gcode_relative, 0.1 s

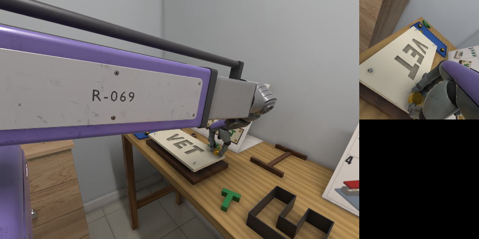R 638 121 69, -1 -1 -100, 7 100 -1, 18, tips 16 30 122, 23 62 122, 6 63 122, -8 29 64, -17 31 57. Base. Camera 186 -230 391, 59 73 -36, 78 -62 2

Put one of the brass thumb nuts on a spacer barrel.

G91 G1 X0.2 Y0.5 Z-0.2 A-0.1 B-0.1 C-11.7 S3.0
